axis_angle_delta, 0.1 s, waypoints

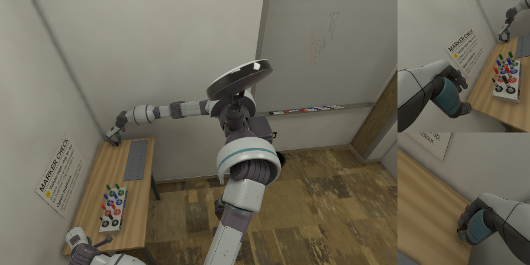R 847 -543 835, 0 -1 -100, 99 13 0, 14, tips 21 41 154, 34 74 155, 9 77 154. L 742 295 1048, 24 -18 -95, -69 66 -30, 40, tips 21 -28 153, 34 -88 154, 9 -88 154. Base. Camera 189 689 2056, -1 -72 -69, -100 6 -5

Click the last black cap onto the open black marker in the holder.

right position: -0.1 0.0 -0.1; rotation: 0.07 -0.97 -0.22 0.4; gripper: 0.0; thumb: 0.0 0.4 0.0; index: 0.0 -0.5 0.0; middle: 0.0 -0.7 0.0
left position: -0.1 -0.1 0.0; gripper: 4.0; thumb: 0.0 0.0 0.0; index: 0.0 0.1 0.0; middle: 0.0 0.1 0.0
base: -0.1 0.0 0.0
